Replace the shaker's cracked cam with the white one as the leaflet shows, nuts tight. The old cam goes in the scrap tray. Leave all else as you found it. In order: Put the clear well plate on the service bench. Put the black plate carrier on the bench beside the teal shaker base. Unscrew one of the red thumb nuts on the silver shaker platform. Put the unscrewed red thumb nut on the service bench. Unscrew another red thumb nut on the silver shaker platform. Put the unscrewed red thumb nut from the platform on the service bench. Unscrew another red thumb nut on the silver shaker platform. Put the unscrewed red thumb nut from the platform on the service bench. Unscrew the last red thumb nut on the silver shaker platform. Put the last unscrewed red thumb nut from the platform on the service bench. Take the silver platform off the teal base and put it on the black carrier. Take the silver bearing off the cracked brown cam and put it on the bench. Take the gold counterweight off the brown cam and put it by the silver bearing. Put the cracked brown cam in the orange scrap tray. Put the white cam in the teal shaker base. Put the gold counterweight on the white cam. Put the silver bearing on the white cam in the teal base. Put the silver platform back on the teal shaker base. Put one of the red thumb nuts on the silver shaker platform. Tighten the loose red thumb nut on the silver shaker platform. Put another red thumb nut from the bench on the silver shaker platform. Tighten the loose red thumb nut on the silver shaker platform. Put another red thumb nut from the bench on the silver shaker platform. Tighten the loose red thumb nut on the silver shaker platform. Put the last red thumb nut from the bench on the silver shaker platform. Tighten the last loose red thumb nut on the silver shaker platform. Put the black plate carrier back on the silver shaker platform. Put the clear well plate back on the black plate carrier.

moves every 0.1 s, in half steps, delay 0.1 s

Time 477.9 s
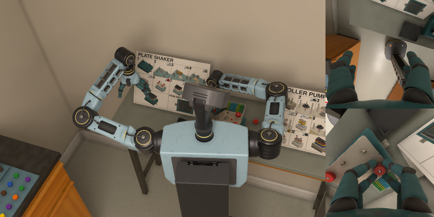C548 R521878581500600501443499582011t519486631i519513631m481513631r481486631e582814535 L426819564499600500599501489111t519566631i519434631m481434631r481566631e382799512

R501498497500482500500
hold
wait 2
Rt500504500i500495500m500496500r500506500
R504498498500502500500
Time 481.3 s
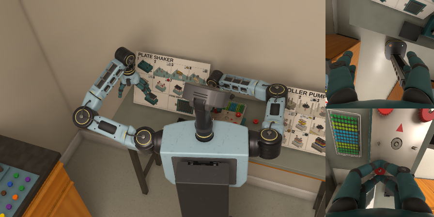C548 R520878580500600500463500407000t519499627i519503630m481503629r481498629e582817535 L426819564499600500599501489111t519566631i519434631m481434631r481566631e382799512

R501498497500648500500e495498503
R501498497500648500500i500455447
R501498497500648500500r500543450
R504498498500640500500t499527479i500455451m500456454r500542454
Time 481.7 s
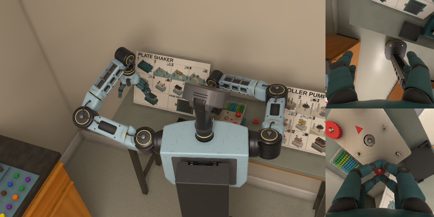C548 R520878580500600500405500468000t519499627i519504631m481505630r481498629e582817535 L426819564499600500599501489111t519566631i519434631m481434631r481566631e382799512

R505500497501600502500i500455450m500456453r500542453
R505500497501554502500t500529477i500454446m500455449r500543450
hold
hold
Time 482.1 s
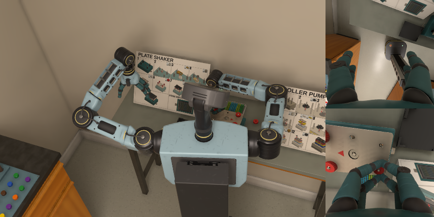C548 R520877581499600501405499532000t519500626i519504631m481506631r481498629e582817535 L425819564499600500599501489111t519566631i519434631m481434631r481566631e382799512

hold
hold
Rt499524481i500457453m500456455r500541457
Rt499509494i500473478m500473479r500520483
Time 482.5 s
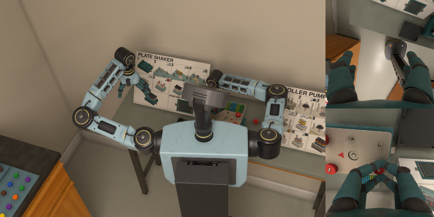C548 R520877581499600501406499533000t519500626i519505631m481506631r481502627e583818535 L426819564499600500599501489111t519566631i519434631m481434631r481566631e382799512

Rt499488503i500502496m500502496r500491501
Rt500480506i500514500m500513500r500478505
Rt500481506i500513500r500479505
Rt500486504r500481505
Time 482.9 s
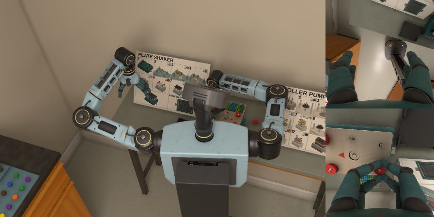C548 R520877581500600501406499533009t519488630i519512630m481513630r481492628e583818535 L426819564499600500599501489111t519566631i519434631m481434631r481566631e382799512

Rt500495500r500492501
Rt500499500
hold
hold
R504488498500498500500t500493500i500507500m500507500r500493500
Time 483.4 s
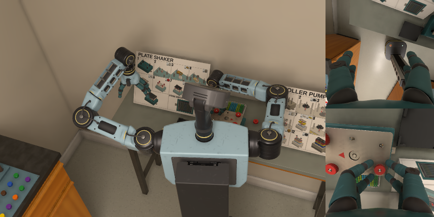C548 R520878581500600501406499533024t519480631i519520631m481520631r481480631e582818535 L426819564499600500599501489111t519566631i519434631m481434631r481566631e382799512

R507474497500490500500
R524464495500470500500m500506500
R540462492500444500500
R565470491500412500500
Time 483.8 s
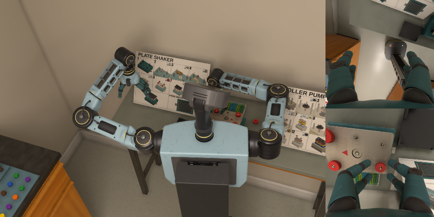C548 R521874581500600501404499527037t519473631i519526631m481526631r481474631e584816535 L426819564499600500599501489111t519566631i519434631m481434631r481566631e382799512

R583482489500388500500
R593494486500372500500
R597498485499366498500
R597500485499364498500
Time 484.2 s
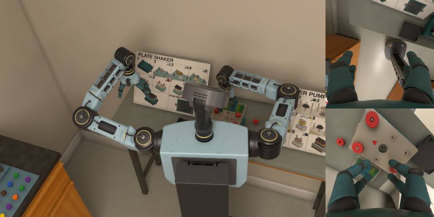C548 R535871579499600501408499460038t519473631i519527631m481527631r481473631e597814529 L426819564499600500599501489111t519566631i519434631m481434631r481566631e382799512

R597500485499364498500
R597502485499364498500
R595502485499364498500
R593506486499368498500
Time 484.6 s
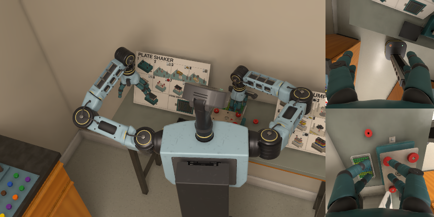C548 R549871576499600500456500410038t519473631i519527631m481527631r481473631e605813523 L426819564499600500599501489111t519566631i519434631m481434631r481566631e382799512

R587516487500378500500
R570542489500404500500
R548568490500432500500
R525590492499462498500e500528496
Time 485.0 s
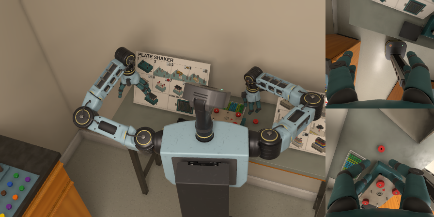C548 R566875574499600499531500405038t519473631i519527631m481527631r481473631e614815514 L426819564499600500599501489111t519566631i519434631m481434631r481566631e382799512

R509596496e491530504
R501578497e488526508
R501552497e492514506
R501526497503500501500e496510502
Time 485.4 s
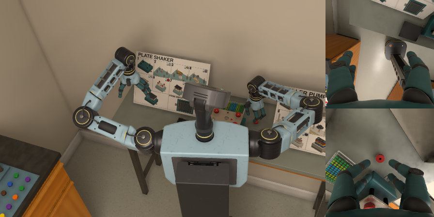C548 R568890573500600498542499409038t519473631i519527631m481527631r481473631e612819515 L426819564499600500599501489111t519566631i519434631m481434631r481566631e382799512

hold
hold
hold
R496506495
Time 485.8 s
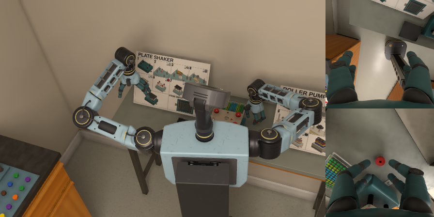C548 R568892573500600499542499409038t519473631i519527631m481527631r481473631e612820515 L426819564499600500599501489111t519566631i519434631m481434631r481566631e382799512

R492516493
R489528490
R491536491
R495532494
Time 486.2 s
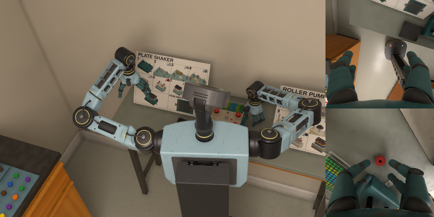C548 R566895572500600499542499409038t519473631i519527631m481527631r481473631e612821515 L426819564499600500599501489111t519566631i519434631m481434631r481566631e382799512

R498522496
hold
R501504497
hold
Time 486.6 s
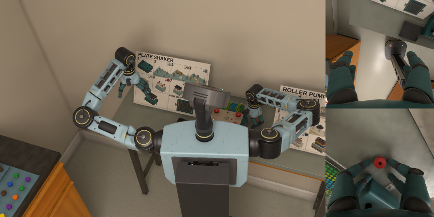C548 R566899572500600499541499409038t519473631i519527631m481527631r481473631e611823515 L426819564499600500599501489111t519566631i519434631m481434631r481566631e382799512

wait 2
Rt500512500i500488500m500488500r500511500
hold
Rt500506500i500495500m500495500r500505500
Rt500503499i500494498m500494498r500506499
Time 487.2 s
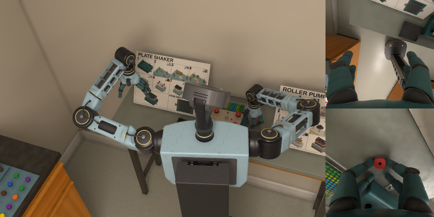C548 R566899572500600499541500409023t519481632i519520632m481517631r481481631e611823515 L426819564499600500599501489111t519566631i519434631m481434631r481566631e382799512

Rm500497498r500502499
Rt500505498i500492498m500494498r500504499
hold
Rr500502500
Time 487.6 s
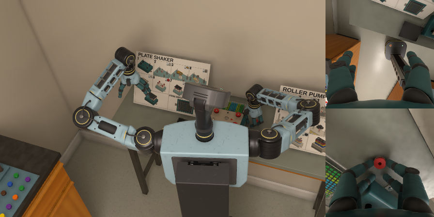C548 R566899572500600499541500409022t519481631i519519631m481514630r481483630e611823515 L426819564499600500599501489111t519566631i519434631m481434631r481566631e382799512

Rm500499500r500501500
hold
R499498498
R501490497
R501482497
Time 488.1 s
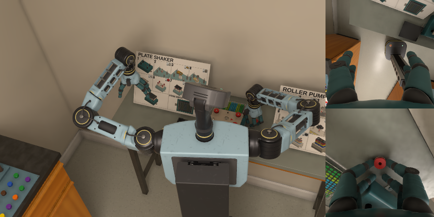C548 R566899572500600499541500409022t519482631i519520631m481512629r481484630e611823515 L426819564499600500599501489111t519566631i519434631m481434631r481566631e382799512

R501472497i500492498
R501468497m500499500
R501474497
hold
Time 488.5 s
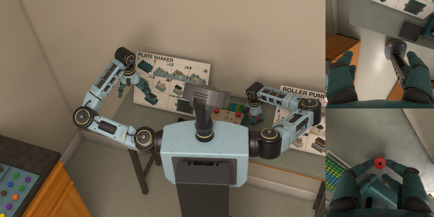C548 R566895572500600500541500409022t519482631i519519632m481512629r481484630e612821515 L426819564499600500599501489111t519566631i519434631m481434631r481566631e382799512

Rt500504499r500503499
hold
R499500498
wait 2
R501484497
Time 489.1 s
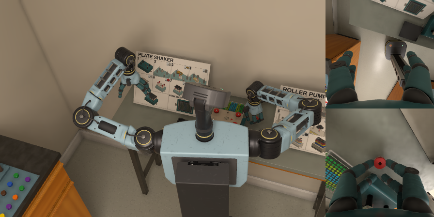C548 R566894572500600499541500409022t519482631i519519632m481511629r481486630e612821515 L426819564499600500599501489111t519566631i519434631m481434631r481566631e382799512

R501466497
R501432497
R499406498
R494392496500492500500
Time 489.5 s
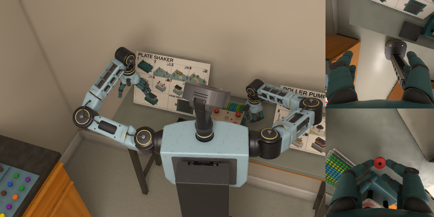C548 R566889572500600500542500409022t519482631i519519632m481511629r481487630e613819514 L426819564499600500599501489111t519566631i519434631m481434631r481566631e382799512

R484396494499482498500
R467424491497460499500
R448452489497440499500e481476525
R433480485497422499500
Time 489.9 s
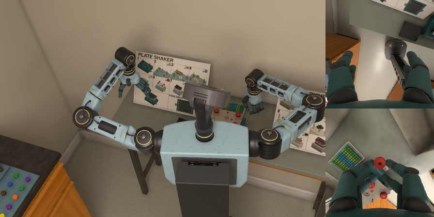C548 R563871571500600500554500416022t519482631i519519631m481511629r481487629e613812515 L426819564499600500599501489111t519566631i519434631m481434631r481566631e382799512

R424494485499412498500t500505499i500491497m500499500r500501500
R421500483500406500500
R421502483500404500500
R421502483500404500500
